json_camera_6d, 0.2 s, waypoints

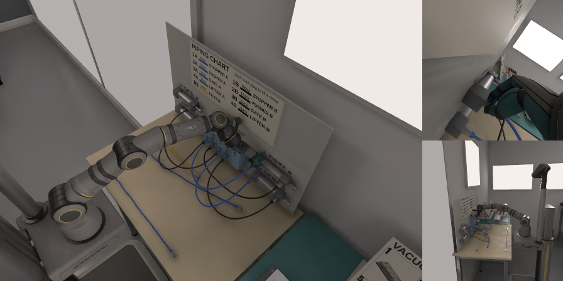R 162 83 1071, 36 62 69, 62 39 -68, 7, tips 9 30 104, 16 49 106, 5 49 105. Base. Camera 1058, 1 -66 -75
{"arm": {"position": [0.162, 0.083, 1.071], "rotation": [0.693, -0.677, 0.249, 0.624, 0.391, -0.676], "gripper": 0.007, "thumb": [0.009, 0.030, 0.104], "index": [0.016, 0.049, 0.106], "middle": [0.005, 0.049, 0.105]}, "base": [0.000, 0.000, 0.000]}

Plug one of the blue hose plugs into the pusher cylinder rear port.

{"arm": {"position": [0.160, 0.083, 1.070], "rotation": [0.684, -0.685, 0.250, 0.631, 0.386, -0.673], "gripper": 0.000, "thumb": [0.017, 0.065, 0.085], "index": [0.016, 0.023, 0.092], "middle": [0.004, 0.038, 0.100]}, "base": [0.000, 0.000, 0.000]}
